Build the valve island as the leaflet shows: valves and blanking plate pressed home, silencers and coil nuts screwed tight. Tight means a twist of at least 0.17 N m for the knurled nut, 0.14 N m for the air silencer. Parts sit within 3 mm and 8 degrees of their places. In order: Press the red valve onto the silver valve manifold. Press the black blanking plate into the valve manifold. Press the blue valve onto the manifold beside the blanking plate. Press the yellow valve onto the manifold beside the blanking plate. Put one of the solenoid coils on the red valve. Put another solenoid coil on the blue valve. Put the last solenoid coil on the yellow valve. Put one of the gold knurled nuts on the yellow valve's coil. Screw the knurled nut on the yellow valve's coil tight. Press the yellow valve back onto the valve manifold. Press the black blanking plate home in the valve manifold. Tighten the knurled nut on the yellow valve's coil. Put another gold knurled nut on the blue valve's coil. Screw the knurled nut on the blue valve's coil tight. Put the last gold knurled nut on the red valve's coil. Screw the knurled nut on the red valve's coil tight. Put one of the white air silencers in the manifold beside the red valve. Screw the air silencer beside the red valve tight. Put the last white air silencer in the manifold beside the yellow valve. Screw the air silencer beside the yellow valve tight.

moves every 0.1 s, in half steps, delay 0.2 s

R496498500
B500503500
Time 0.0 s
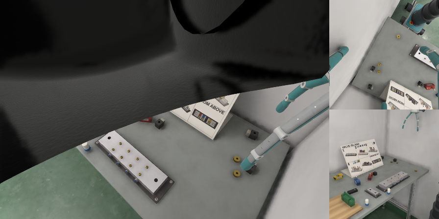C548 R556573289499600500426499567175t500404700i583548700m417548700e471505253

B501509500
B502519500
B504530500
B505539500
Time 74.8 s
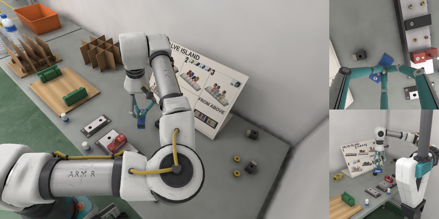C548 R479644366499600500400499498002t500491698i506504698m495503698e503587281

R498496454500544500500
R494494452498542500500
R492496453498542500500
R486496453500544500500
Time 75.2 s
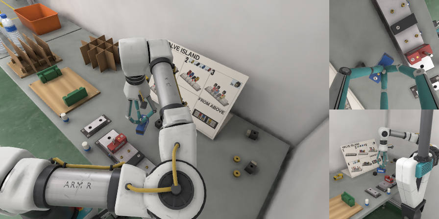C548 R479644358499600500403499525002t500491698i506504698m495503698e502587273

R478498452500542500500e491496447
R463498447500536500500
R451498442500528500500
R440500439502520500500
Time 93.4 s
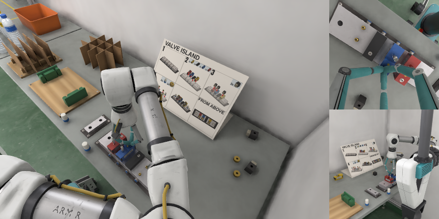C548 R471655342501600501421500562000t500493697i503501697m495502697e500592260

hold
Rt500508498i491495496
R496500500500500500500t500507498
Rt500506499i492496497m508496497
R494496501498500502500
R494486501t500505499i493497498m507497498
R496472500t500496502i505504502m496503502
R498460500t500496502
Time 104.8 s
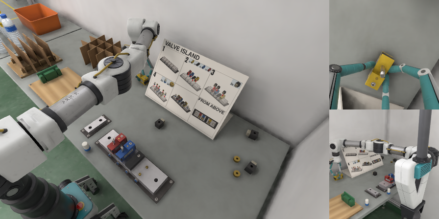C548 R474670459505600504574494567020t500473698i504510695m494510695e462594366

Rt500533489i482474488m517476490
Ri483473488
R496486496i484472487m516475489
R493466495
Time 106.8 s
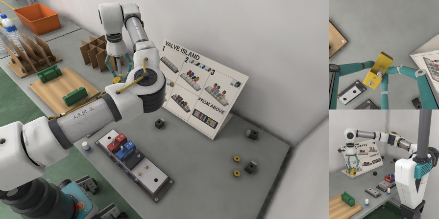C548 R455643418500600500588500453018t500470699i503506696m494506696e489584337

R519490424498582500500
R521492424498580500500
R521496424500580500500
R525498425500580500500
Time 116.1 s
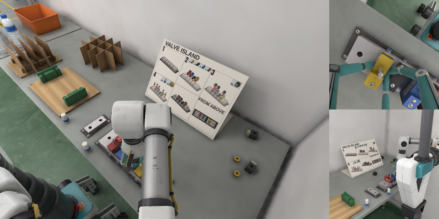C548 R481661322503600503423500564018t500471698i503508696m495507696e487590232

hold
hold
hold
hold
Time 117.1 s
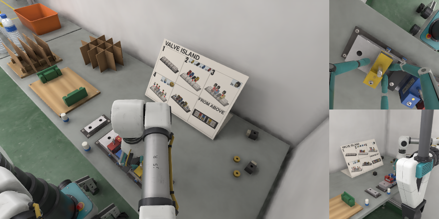C548 R481661322502600504423500564048t500451700i519510700m482511700e487590232

Rt500490499i498500499m502499499
Ri495499499m504499499
hold
hold
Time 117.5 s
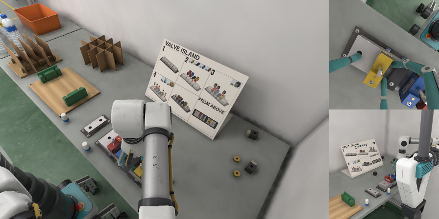C548 R481661322502600504423499564062t500436699i521511699m479511699e487590232

R498482500
R498464502
R498436504498498500500
R501420508496496502500
R506420518494490503500
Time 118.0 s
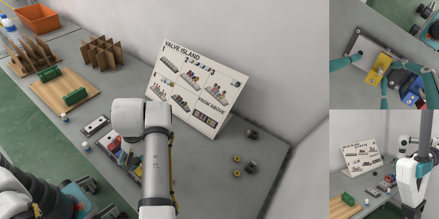C548 R481657322502600504423499564060t500436699i520511699m480511699e487589232

R510434525492482505500
R513460533494472503500
R514480539498464502500
R512494541500460500500
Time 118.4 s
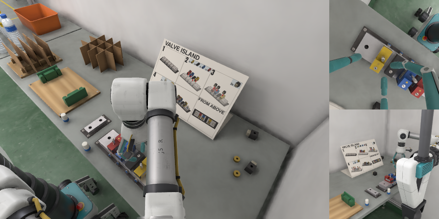C548 R483644325500600501419500558060t500436699i520511699m480511699e492588240

R512498541500458500500
R514500543500456498500
R516502547500456498500
R516502549500456498500e516498541
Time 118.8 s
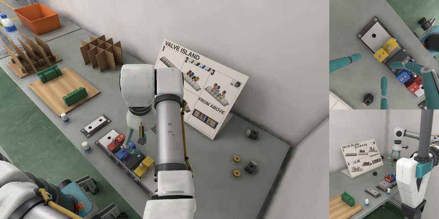C548 R486643332499600500407499536060t500436699i520511699m480511699e495589248

R517500553500456500500
R517500553500456500500
R515500555502458500500
R513502553502458498500
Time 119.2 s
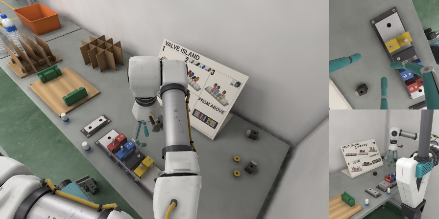C548 R489644341499600499400500510060t500436699i520511699m480511699e499589257

R513502551502458498500
R511506551500456498500
R509510551500456500500
R507518554500456500500
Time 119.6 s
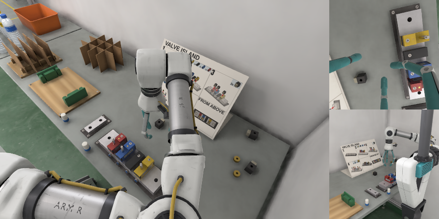C548 R493645350500600500401500483060t500436699i520511699m480511699e501590266

R505524554502458500500
R503532556502458498500
R501538558502458500500e504510544
R499544558500456500500
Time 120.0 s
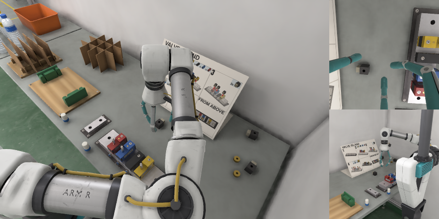C548 R495648360499600499410499457060t500436699i520511699m480511699e503592275

R499546558502458500500
R496542549502464498500
R495532539502472498500
R496516520
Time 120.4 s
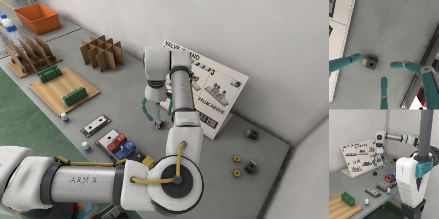C548 R495657370499600499424499435060t500436699i520511699m480511699e503594284

hold
R498500502
R498498500
hold
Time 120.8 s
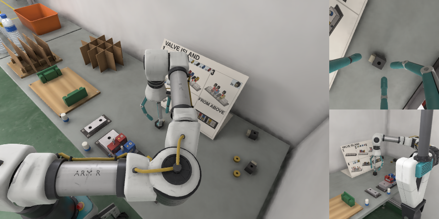C548 R495660374500600500430500428060t500436699i520511699m480511699e503595286

hold
R496502500
R496506500
R496514500
R498520498
R496524498
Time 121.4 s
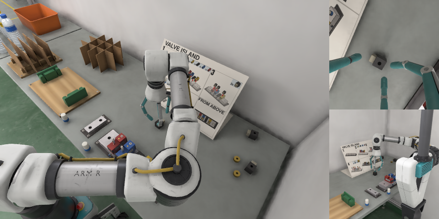C548 R495661375500600500430500428060t500436699i520511699m480511699e503596286

R496524498
R496524498
R496522498500498500500
R498520498
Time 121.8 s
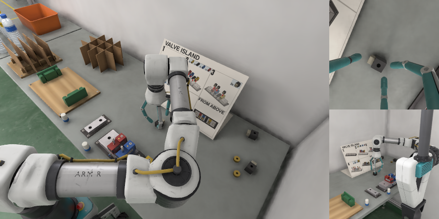C548 R495666374500600500430500428060t500436699i520511699m480511699e503597286

R498514498
hold
hold
R498498500
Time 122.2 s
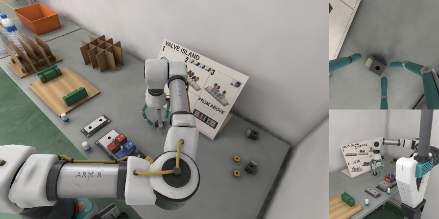C548 R495669374500600500431500428060t500436699i520511699m480511699e503599286

hold
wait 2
Rt500512500i495498501m504497501
Ri496498501m504498501
Rt500512500i496498501m504498501
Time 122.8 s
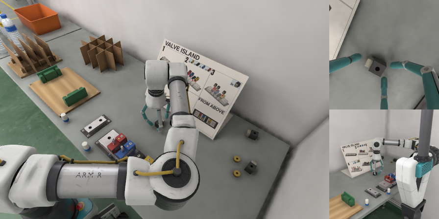C548 R495670374500600500431500428057t500439699i519511700m481511700e503599286

Rt500511500i495497500m505497500
Rt500510500i494497500m506497500
Rt500509500i494496500m506496500
Rt500510499i494495499m506496499
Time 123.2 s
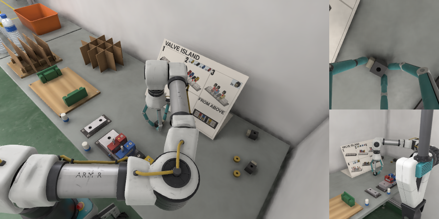C548 R495670374500600500431500428038t500454700i513508701m487508701e503599286

Ri494494499m506494499
Ri493492497m507492497
Ri493489496m507490496
Ri494488496m507489496
Ri494488496m506488496
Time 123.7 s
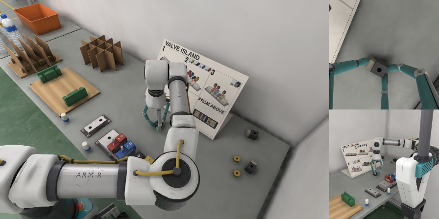C548 R495670374500600500431500428033t500455700i509507701m490507701e503599286

hold
R496494500
R496482500
R496466500500498500500
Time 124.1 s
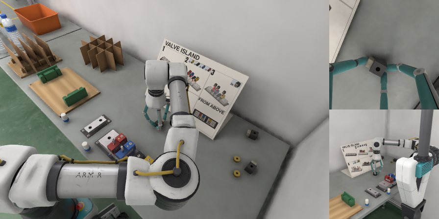C548 R495670374500600500431500428032t500452700i509504700m491504700e503599286

R494448497500486500500
R491436495500470500500
R487436491500450500500
R485440489500438500500
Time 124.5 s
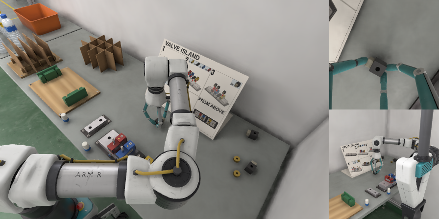C548 R495664374500600500434500425032t500452700i509504700m491504700e503596286

R481446486500432500500
R476450484500432500500
R472456480500432500500
R470460481498430500500e501482486
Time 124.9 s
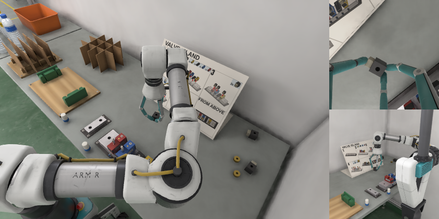C548 R492654372500600500466500406032t500452700i509504700m491504700e503593284

R470464481500430500500
R470468483500430500500
R470474481500432500500
R470476481498432500500
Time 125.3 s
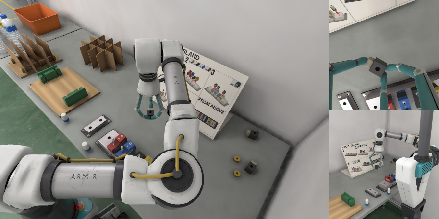C548 R488647369500600500509500400032t500452700i509504700m491504700e503590282

R468476481498432500500
R466476481500430500500
R464476479500430502500
R464478479500432502500
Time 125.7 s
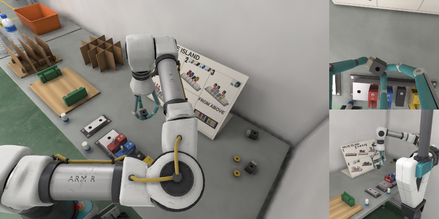C548 R483643366500600500549500413032t500452700i509504700m491504700e503589281

R464480479500432500500
R464484477500432500500e499492484
R464486477500430500500
R464490477500430500500
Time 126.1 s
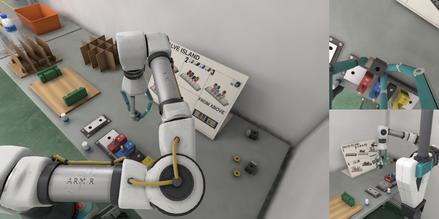C548 R477640362500600500581500441032t500452700i509504700m491504700e503588280

R464492479500430500500
R466496477498432500500
R468496477498432502500
R468498477498432502500
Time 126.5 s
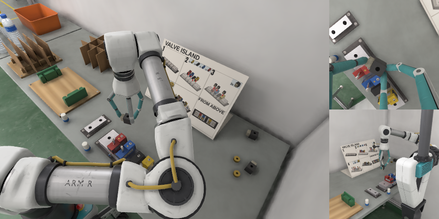C548 R471638358500600500598500481032t500452700i509504700m491504700e503588278

R468500479500430502500
R468500479500430500500
R468500479500430500500
R468500479500432500500e499500486
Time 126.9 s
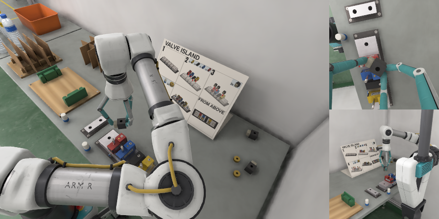C548 R465639354500600500597500523032t500452700i509504700m491504700e503589277

R468500477498432502500
R468502475498436502500
R472510474498452502500
R476518476500474500500
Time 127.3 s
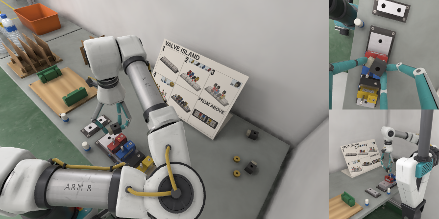C548 R460639350499600500579501561032t500452700i509504700m491504700e503589276

R485514485500490500500
R491506493
hold
hold
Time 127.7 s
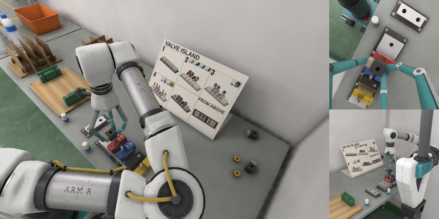C548 R456642346499600499567501574032t500452700i509504700m491504700e503590274

hold
R496500500
R498502500
R498502500500498500500
R498502500
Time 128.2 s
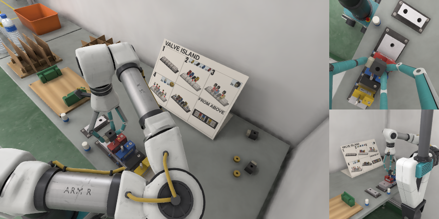C548 R456642346499600499567501574032t500452700i509504700m491504700e503591274

R498502500
R498504500
R498504500
hold
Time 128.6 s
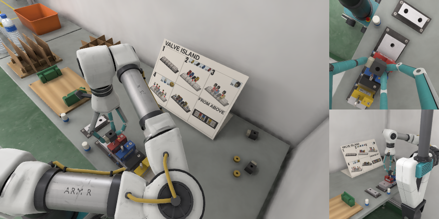C548 R457643346499600499567501574032t500452700i509504700m491504700e503591274

R496502500
R496502500
R496504500
R498504500
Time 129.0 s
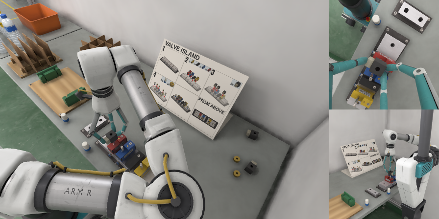C548 R457644346499600499567501574032t500452700i509504700m491504700e503591274

R496504500
R496506500
R496506500
R496508500
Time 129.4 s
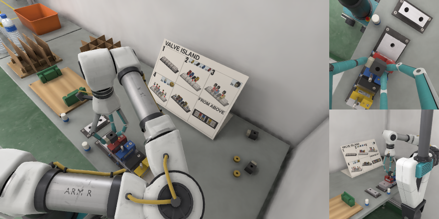C548 R457645346499600499567501574032t500452700i509504700m491504700e503592274

R498508500
R498510500
R498510498
R496508498
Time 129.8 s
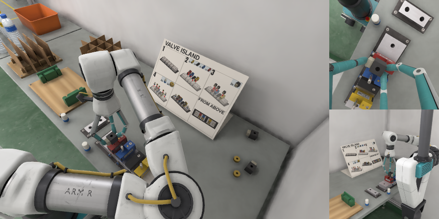C548 R457647346499600499567501574032t500452700i509504700m491504700e502593273

R496508498
R496508500
R498508500
R496508500
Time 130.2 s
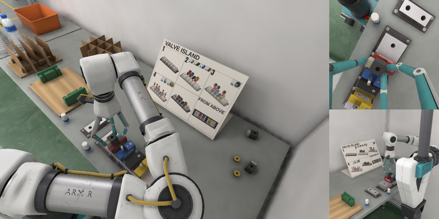C548 R457649346499600499567501574032t500452700i509504700m492504700e502594273

R496508500
R496508500
R496508500
R496508500
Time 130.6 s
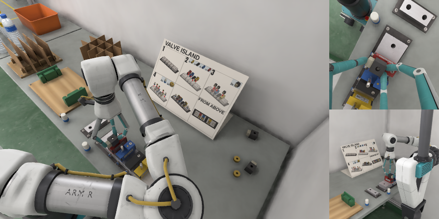C548 R457651346499600499567501574032t500452700i509504700m492504700e502594273

R496508498
R498510498
R498508498
hold
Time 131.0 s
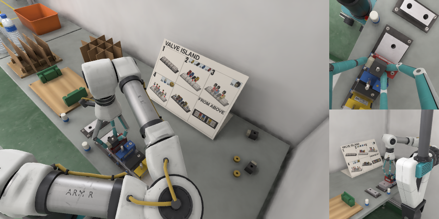C548 R457653346499600499567501574032t500452700i509504700m492504700e502595272

R496498500
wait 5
Rt500489500i505503500m495503500
Rt500488500
Rt500488500i505503499m496503499
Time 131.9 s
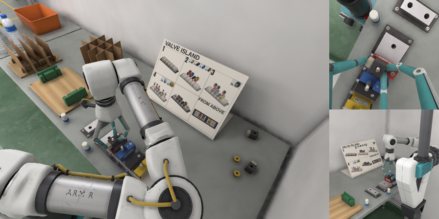C548 R457653346499600499567502574032t500452700i509504700m492504700e502595272

Rt500489500i503502500m497502500
Rt500494500i501500500m499501500
Rt500498500
Ri499500500
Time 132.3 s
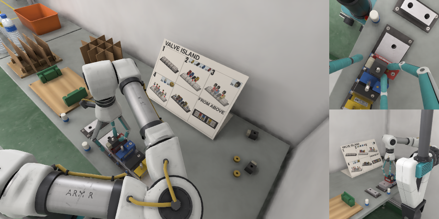C548 R457653346499600499567501574051t500435700i514507699m486507699e502595272

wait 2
R498486500
R496472502
R498452502
R498440502
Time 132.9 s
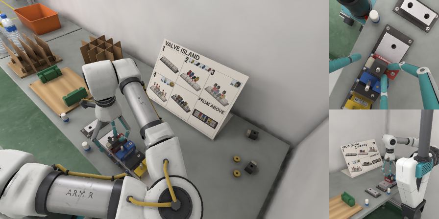C548 R457652346499600499567501574051t500435700i513507699m486507699e502595273

R505434506
R511434507
R515446509
R515458509
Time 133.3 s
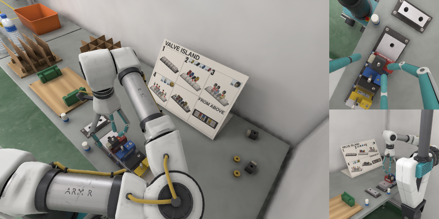C548 R457642347499600499567501574051t500435700i513507699m486507699e503591275

R509476505
hold
hold
hold
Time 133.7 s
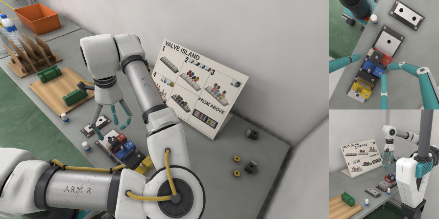C548 R460636348499600499567501574051t500435700i513507699m486507699e503589276

B503497500
B511488500
B521479500
B525474500
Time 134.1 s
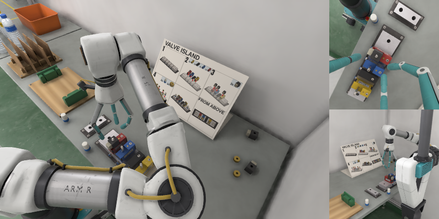C548 R462635349499600499567501575051t500435700i513507699m486507699e505589276

B520478500
B510489500
hold
hold
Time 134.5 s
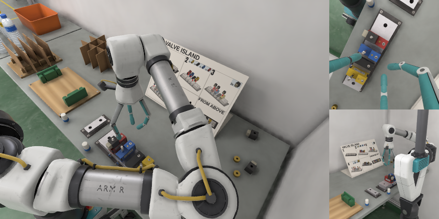C548 R477637347498600499567502574051t500435700i513507699m486507699e517589275

hold
hold
hold
hold
